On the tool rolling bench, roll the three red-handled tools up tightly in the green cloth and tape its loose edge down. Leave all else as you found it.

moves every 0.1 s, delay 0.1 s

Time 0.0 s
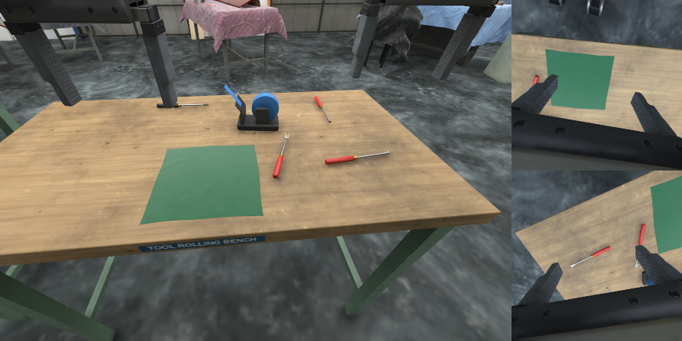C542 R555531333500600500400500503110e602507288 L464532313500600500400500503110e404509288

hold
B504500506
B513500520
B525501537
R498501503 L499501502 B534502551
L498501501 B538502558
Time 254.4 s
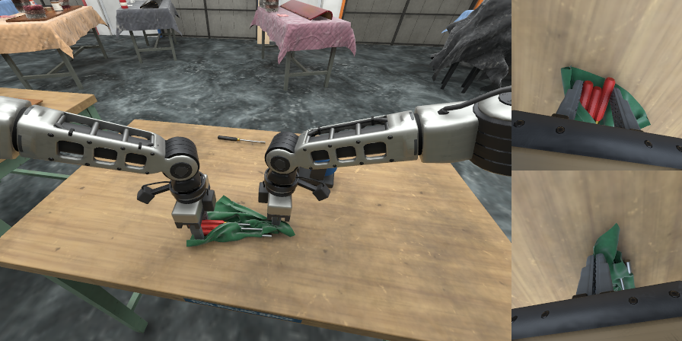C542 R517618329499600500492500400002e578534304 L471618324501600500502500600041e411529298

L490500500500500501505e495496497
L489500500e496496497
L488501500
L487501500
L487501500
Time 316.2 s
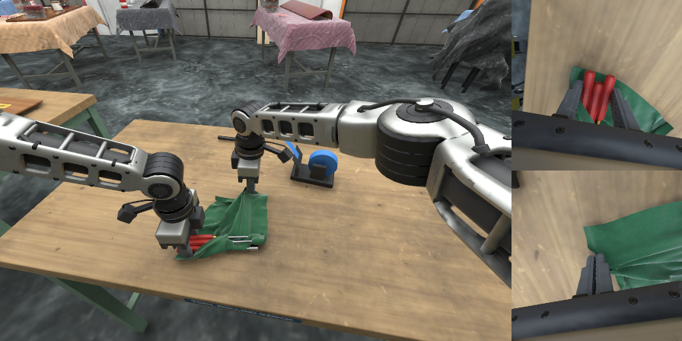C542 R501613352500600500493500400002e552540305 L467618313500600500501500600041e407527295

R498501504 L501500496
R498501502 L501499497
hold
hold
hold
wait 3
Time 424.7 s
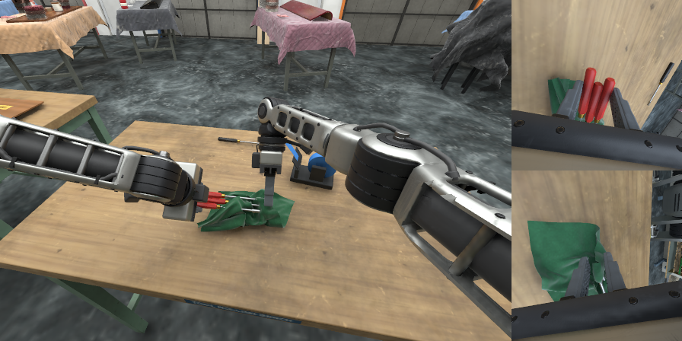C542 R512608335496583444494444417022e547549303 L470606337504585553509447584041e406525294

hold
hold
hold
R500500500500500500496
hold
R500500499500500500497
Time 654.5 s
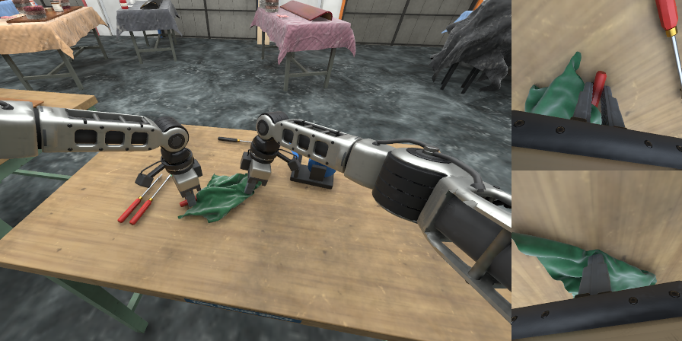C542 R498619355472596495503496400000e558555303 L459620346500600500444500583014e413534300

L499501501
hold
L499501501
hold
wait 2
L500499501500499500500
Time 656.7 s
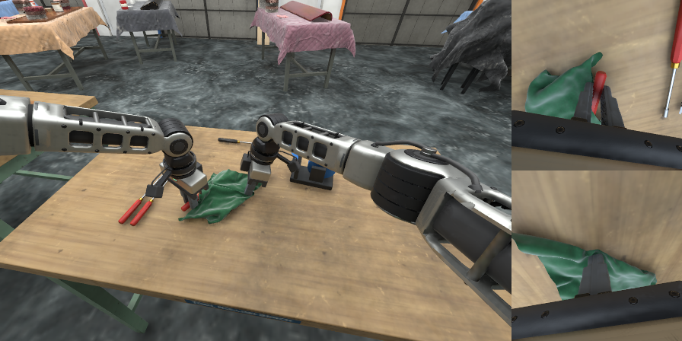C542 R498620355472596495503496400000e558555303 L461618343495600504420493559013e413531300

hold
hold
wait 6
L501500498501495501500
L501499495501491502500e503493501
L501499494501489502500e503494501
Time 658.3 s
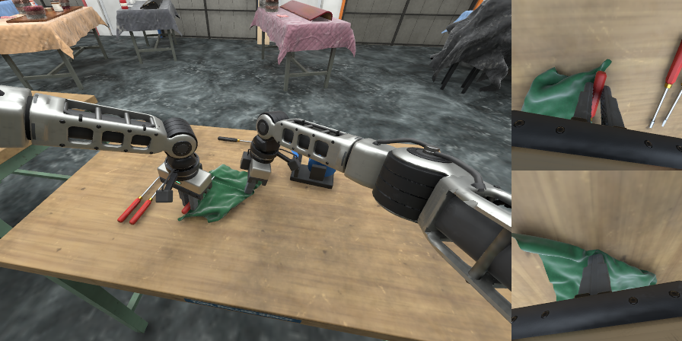C542 R498619356472596495503496400000e558555303 L461615339489599504408488537013e415528300

L499501499500495500500
L498501500500495500500
L499500501500495500500
L499501501500495500500
L498501501
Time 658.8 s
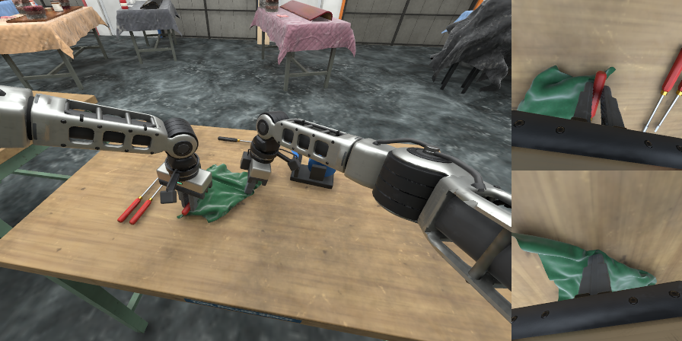C542 R498619355472596495503496400000e558555303 L461615339488599503405488529013e415528300

hold
hold
hold
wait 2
L499500501500499500500
L497500501
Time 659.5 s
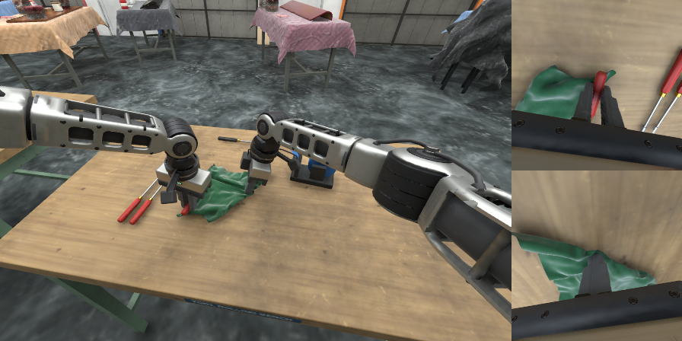C542 R498619355472596495503496400000e558555303 L460615339488599503405488528013e414528300

L497500501500499500500
L497500501500499500500
L497499501500499500500
L497499501
hold
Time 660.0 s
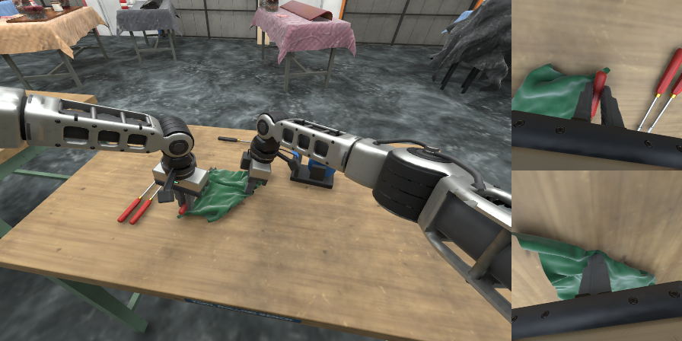C542 R498619356472596495503496400000e558555303 L459615339488599503404488526013e413528299

hold
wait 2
L498501501
L496501501
L495500501
L496500501
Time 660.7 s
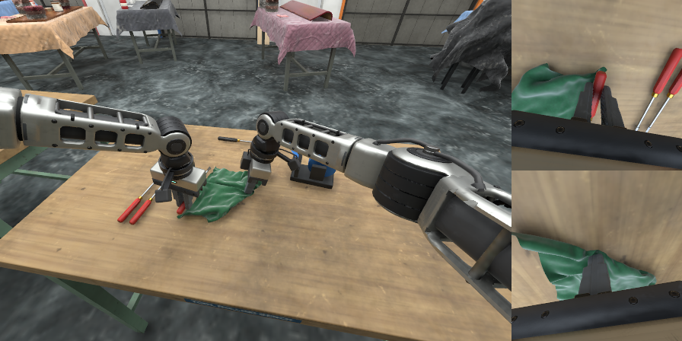C542 R498619355472596495503496400000e558555303 L457615339488599503404488526013e412528299

L497500501
L497500501
hold
L499500501
hold
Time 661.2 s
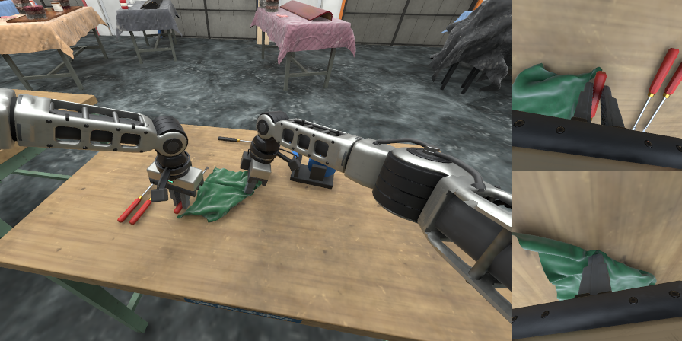C542 R498619355472596495503496400000e558555303 L456614339488599503404488526013e411528298

hold
L498500501
L497500501
L497500501
L497500501
L496500501
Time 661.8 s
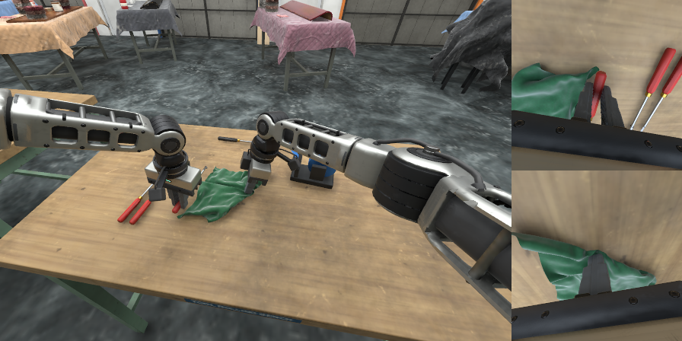C542 R498619355472596495503496400000e558555303 L454614339488599503404488526013e410528298

L496500501
hold
hold
hold
L490501494499500498500
L480502488499499495500e477497484
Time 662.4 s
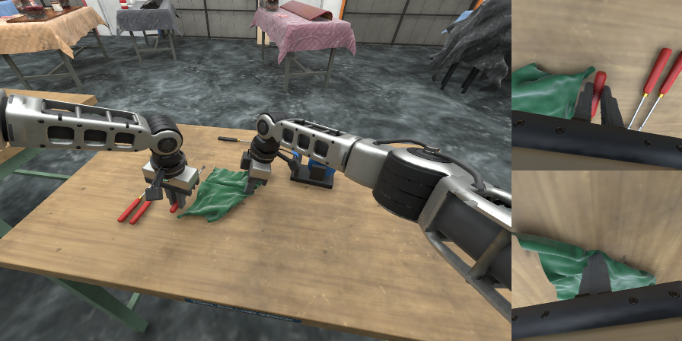C542 R498619355472596495503496400000e558555303 L453614339489599503404488526013e408528296

L477502487499499494500
L480501489498499495500
R502503499500501498500 L483501491498499495500
R503497498500501497500 L485501494498499496500
R503488498500501497500 L485503497499500498500
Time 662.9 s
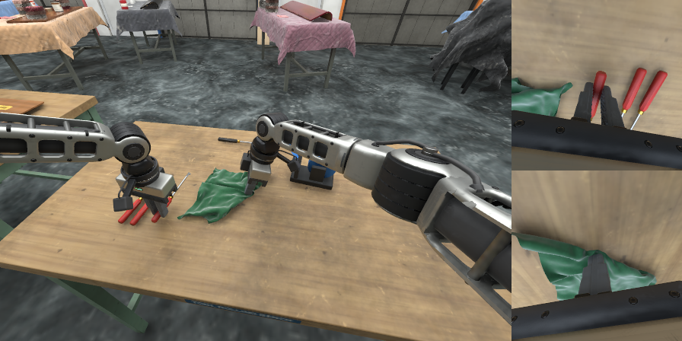C542 R498620355473596495502496400000e559555303 L442616332499600500403499525013e396529286

R502481498501501498514 L485505498
R504480498501502496507 L487507499500500500500
R506482497501502494500 L491508500
R507483496501502494505 L496507500
R510483494500502494508 L499506500
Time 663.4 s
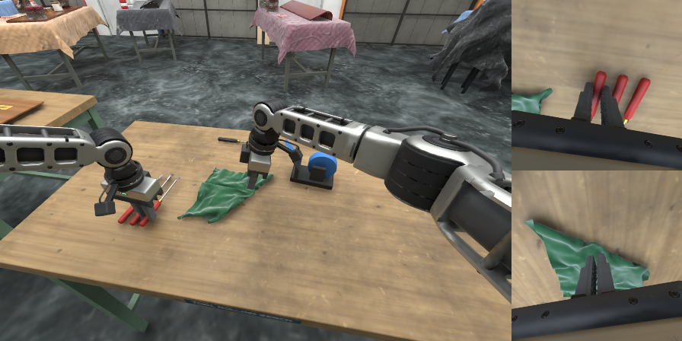C542 R501610353481598498499498400004e563549304 L436619332500600500403500525013e394531283

R512482492500502493500 L501505501
R513482491500502493504e512485501 L501504501500500500506
R515481491500502494500e514484501 L500502500
R517480491500502494504 L499501499500500500515
R518480489500502494500 L499501499500500500507
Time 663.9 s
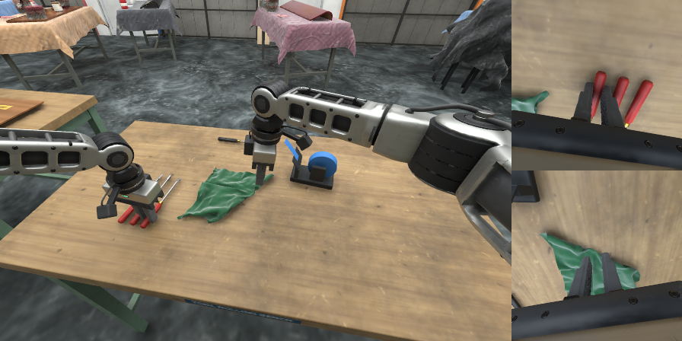C542 R508599349493600500495499400020e570541305 L436620332500600500403500525026e394531284

R518481488500502494500 L500499500
R511488492500501496500 L501494500500503500500
R503496497 L501488500500506500500
L501483500500506500500e498490497
L502480500500507500500
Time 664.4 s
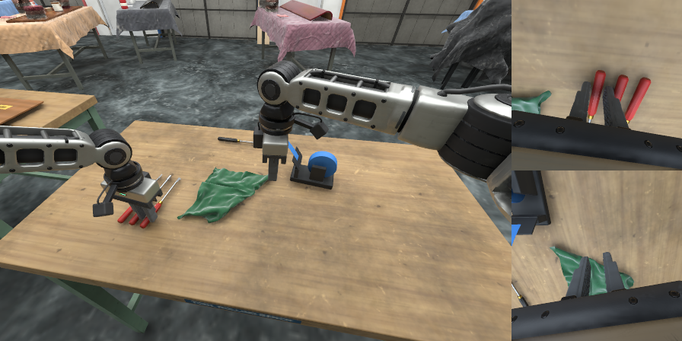C542 R514593345500600500493500400020e574537305 L436617332500600500405500530020e393529283

L504479500500511500500
L506479500500515500500
L508478499500516500500
L509478500500516500500
L510480500499516500500
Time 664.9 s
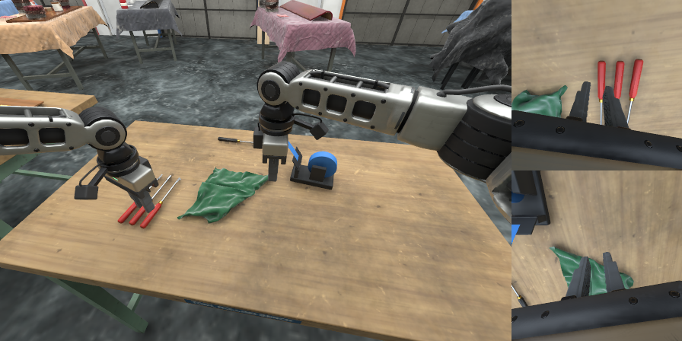C542 R514593345500600500493500400020e574538305 L439605332500600500415500553020e393525281

L510482500499516500505
L508487499500516500500e503492502
L506492499500515500497
L503496500500510500500
hold
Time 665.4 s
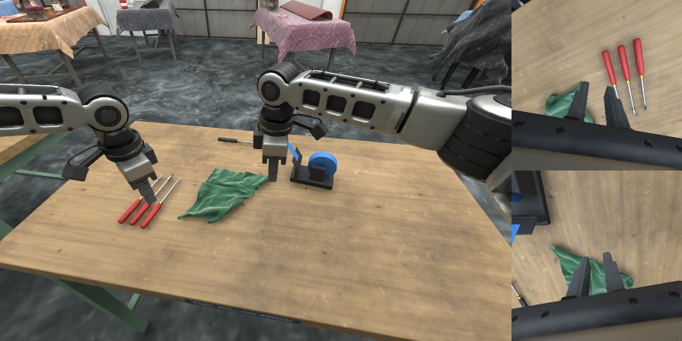C542 R514593345500600500493500400020e574538305 L443597331500600500434500575022e394522283

hold
hold
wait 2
L500500499
hold
hold
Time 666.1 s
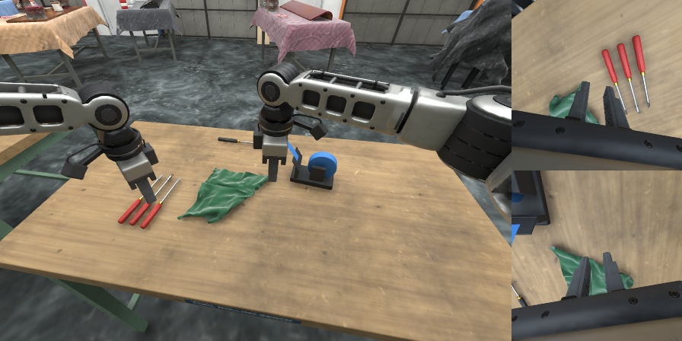C542 R514593345500600500493500400020e574538305 L443597331500600500435500576022e394522282

hold
R507501494 L506501512500495500500
R513503487 L512503523500491500500
R515505485 L516504526500490500500
R515504485 L516503526500490500500
R515503485 L516503525500490500500
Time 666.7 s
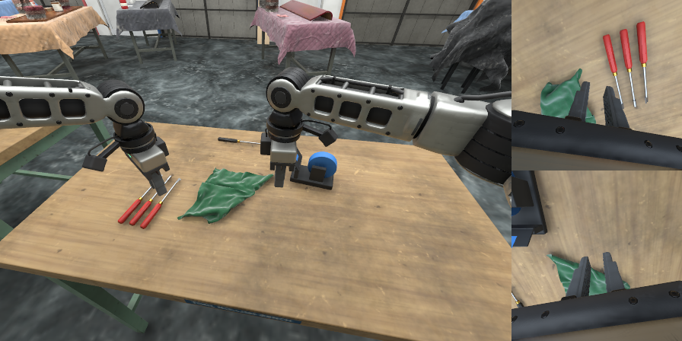C542 R519595340500600500493500400020e583539302 L448599340500600499426501567022e402523291

R516503486500500500504 L516504524501489500504
R516504485 L516505523501489500500e523502516
R516504484499500500497 L515506522500490500500e524502515
R516503485 L515506522500490500500
R514503486 L514507521501490500500
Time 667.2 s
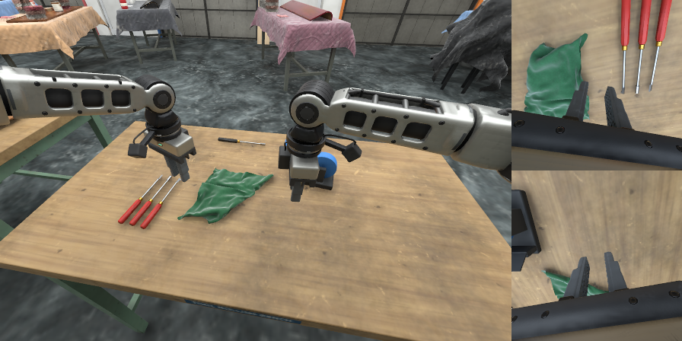C542 R528597332500600500492500400021e594540298 L457602354500600499414500551026e416526300

R508501491 L509505513e518497508
L503501504500499500503e512486503
R500499500 Le509482501
L499500500500500500494e510482500
R500501500 Le511482500
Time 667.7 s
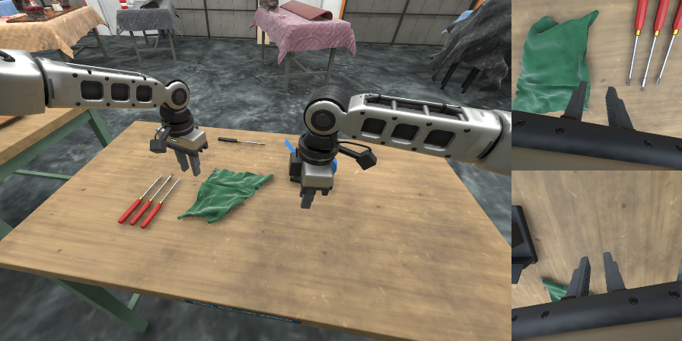C542 R532597329500600500492500400021e596541297 L460603358500600499410500544029e424520303

Le512483500
L500499500e513484500
R504501497 L505502506500497500500e514496503
R511501491 L514505516500494500500e516514507
R516502486 L520509522500492500500e520528511
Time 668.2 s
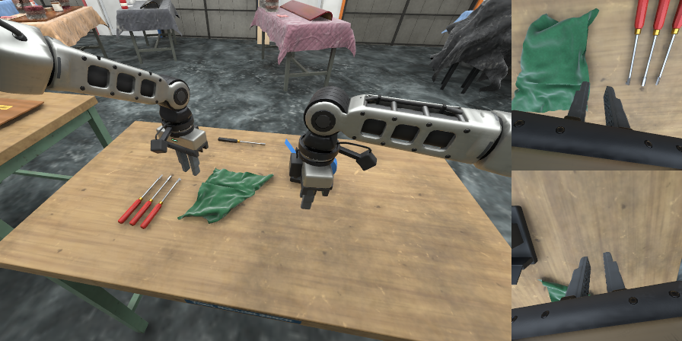C542 R533597328500600500493500400021e599541295 L462604361500600500409500542023e432517305

R517503484 L521513524500490500500e524534510
R513502488 L521514523501490500500e528536509
R506502494e506498496 L519515522501490500500e532537506
R501500499e500496500 L516514518500490500500
L512514513500491500500
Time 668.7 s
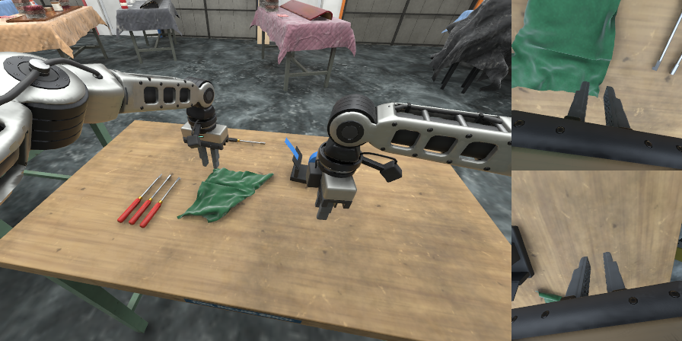C542 R539598322500600500493500400021e605540291 L472610373500600499403501524023e448536309

L508514508501493500500
L504513504
L501513502
L501514501
L501512500e522520493
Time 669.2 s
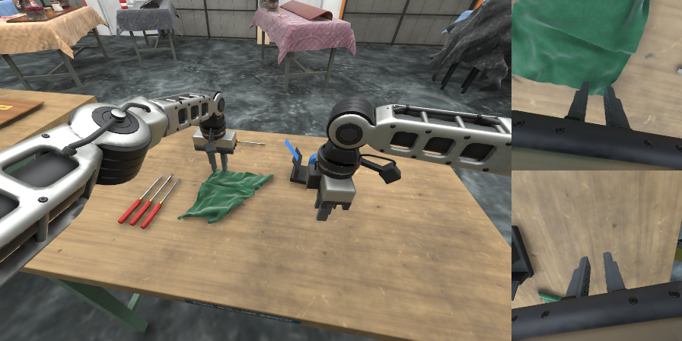C542 R539598322500600500493500400021e605540292 L476618376501600500401501516023e460547308

L501508499e521518493
L500506499e514512495
Le506506498
hold
hold
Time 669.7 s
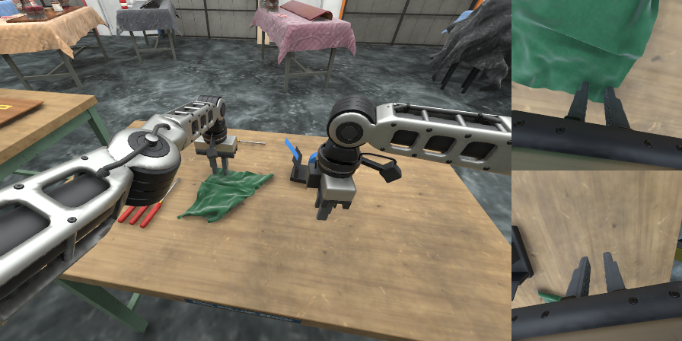C542 R539597322500600500493500400021e605540292 L476620376500600500401500516023e466551306

hold
L500502500500500500497
hold
hold
hold
L500502500500500500497e495498501
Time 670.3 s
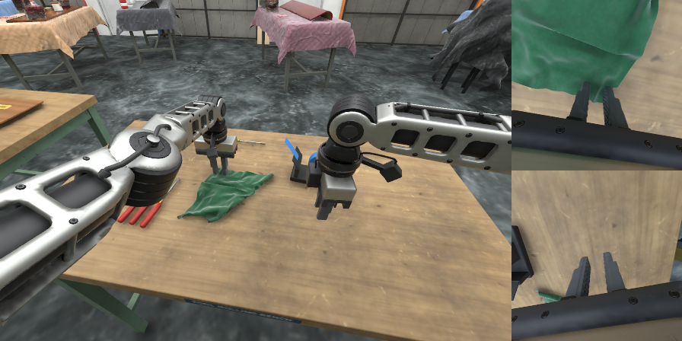C542 R539597322500600500493500400021e605540292 L476620376500600500401500516020e466551306

Le488493504
hold
L500502499499500499500e492496502
Le495498502
hold
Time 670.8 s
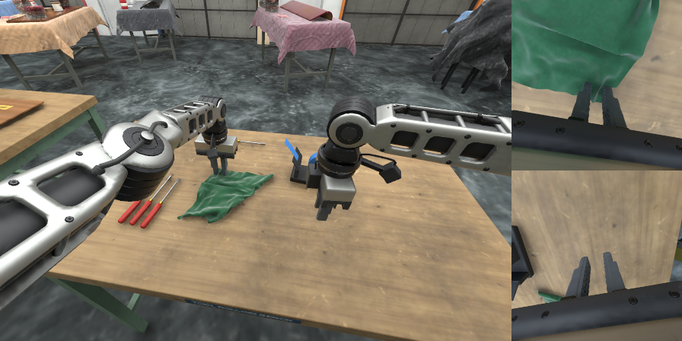C542 R539598322500600500493500400021e605540292 L476620376500600500401500516017e462549307

L500502499500500500496
Le499501500
hold
hold
hold
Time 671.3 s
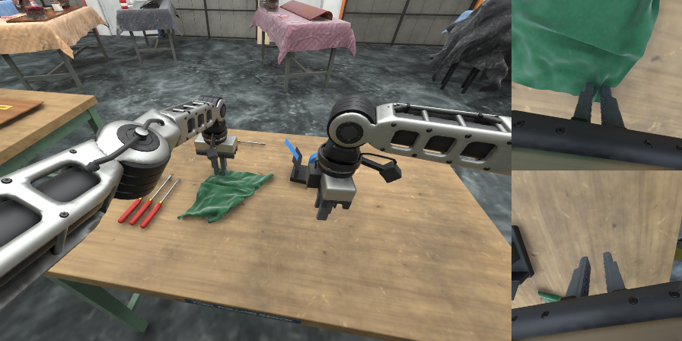C542 R539598322500600500493500400021e605540292 L476620376500600500401500516013e462549307

L500502500500500499497
Le503503499
L500502500500500500500
hold
hold
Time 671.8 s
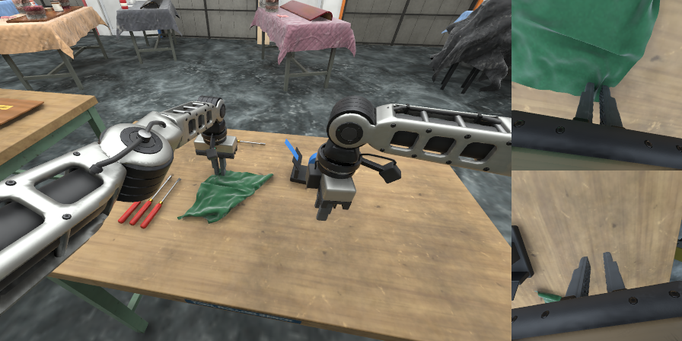C542 R539598322500600500493500400021e605540292 L475621376500600500401500516010e463550306

L500502499500500500497
hold
L501502499500500499504e495499501
L501502499500500499497e494498502
L500502500500500500497e494498502
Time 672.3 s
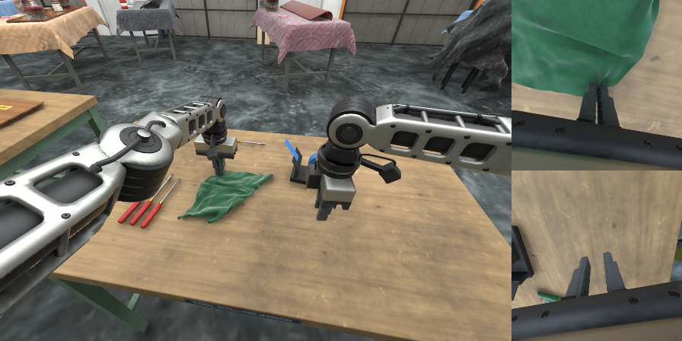C542 R539598322500600500493500400021e605540292 L476621376500600500401500516008e462550307

Le494498502
L500502499500500500505
hold
hold
hold
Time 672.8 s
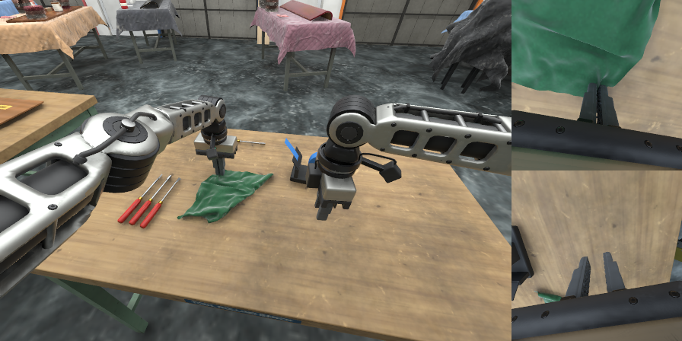C542 R539598322500600500493500400021e605540292 L476620376500600500401500516004e459547308

L499502499499500500495
hold
hold
hold
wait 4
L500497498500503500500
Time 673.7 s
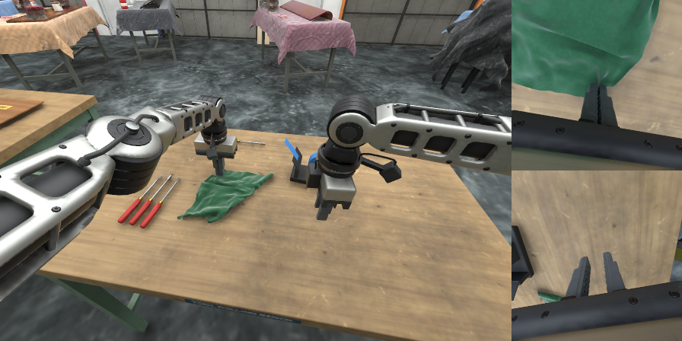C542 R539598322500600500493500400021e605540292 L475620376500600500401500516002e460548307

L501491496500506500500
L501486495500507499500
L502486493500507499500
L502486492500507500500
L502487491500507500500
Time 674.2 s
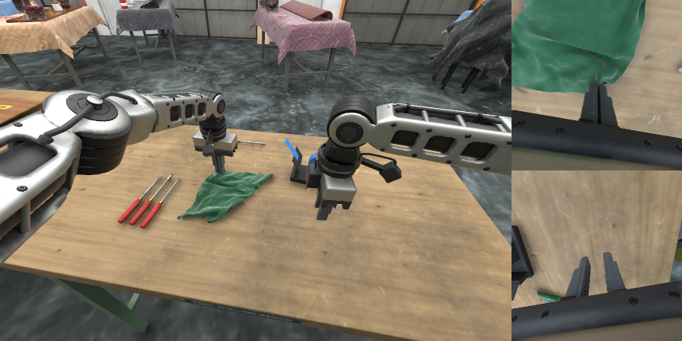C542 R539598322500600500493500400021e605540292 L476615373500600500404500527002e449537309

L503487490499510500500
L505487489499513500500
L507486488500514500500e491482499
L508486487500514500500e492481498
L509487485500514500500
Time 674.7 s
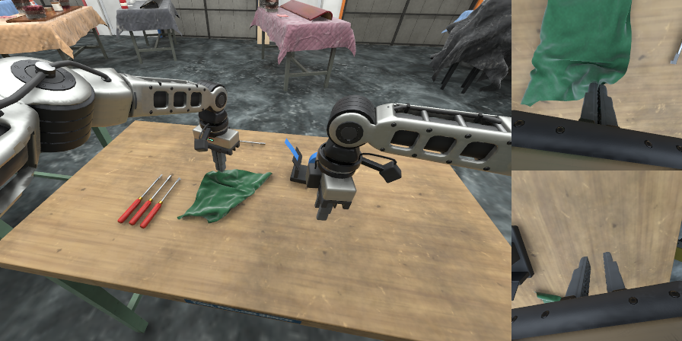C542 R539598322500600500493500400021e605540292 L479607367500600500412500548002e443528309

L511487483500514500500
L512488483499514500500
L512489482499514500500
L512491482500515500500
L511492483500514500500
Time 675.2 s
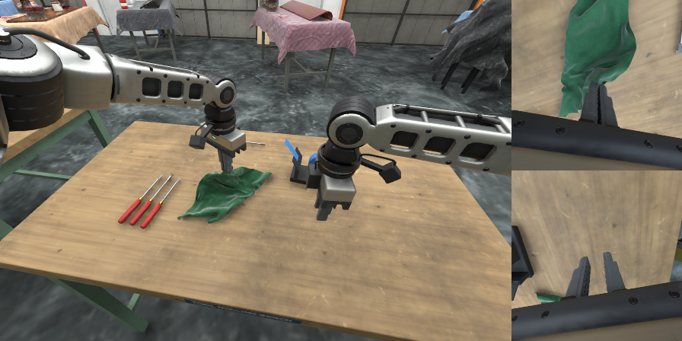C542 R539598322500600500493500400021e605540292 L486601357500600500428500570002e439521307

L511495482500514500500e499491498
L512497482500514500500e500491498
L512499481499515500500e500495499
L512501481499515500500e500496499
L512504480500515500500
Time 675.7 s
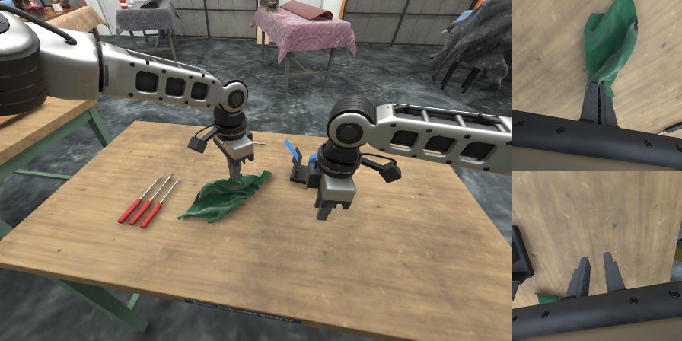C542 R539598322500600500493500400021e605540292 L492599347500600500451500587002e439517307

L513505480500515500500
L513507479500514499500
L512509478499514500500
L511510479500515500500
L511510481500515500500
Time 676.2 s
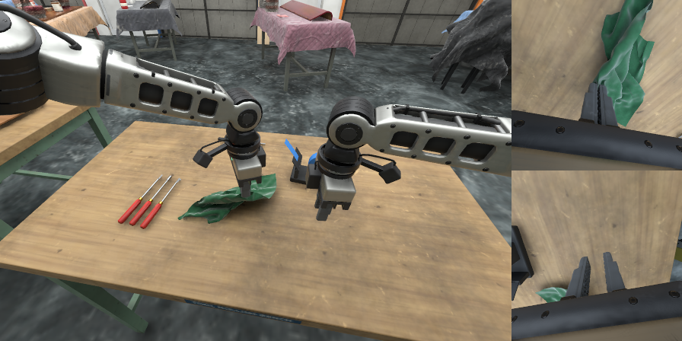C542 R539598322500600500493500400021e605540292 L499603336500600499477500597002e440518307

L509510483500515500500e506501501
L507511485500514500500e506502501
R500500500 L506513487500511500500e505505501
L505516487500508500500e505508502
L504518488500506500500e505508502
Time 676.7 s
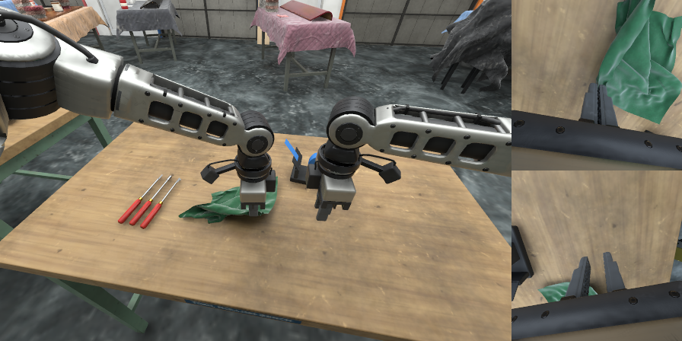C542 R539598322500600500493500400021e605540292 L504609327500600500502500600002e443520308

L503518489500506500500e505507501
L502515492500506500500
L501510495500505500500
L500505497500503499500
hold
